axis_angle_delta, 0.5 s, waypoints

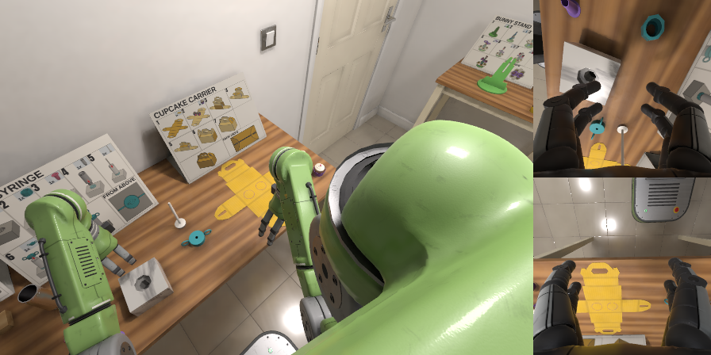R 319 -331 152, 0 0 -100, 0 100 0, 126, tips 18 -74 147, 18 74 147, -18 74 147, -18 -74 147. L 558 84 131, 0 0 -100, 97 24 0, 63, tips 18 41 147, 18 -38 147, -18 -38 147, -18 38 147. Base. Camera 89 -52 822, 46 -42 -79, -67 -74 0

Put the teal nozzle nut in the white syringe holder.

right position: 0.0 0.0 0.0
left position: 0.8 4.4 -0.9; rotation: 0.00 0.00 1.00 51.6; gripper: 6.0; thumb: 0.0 -0.3 0.0; index: 0.0 0.0 0.0; middle: 0.0 0.0 0.0; ring: 0.0 0.0 0.0
base: 0.0 0.0 0.0
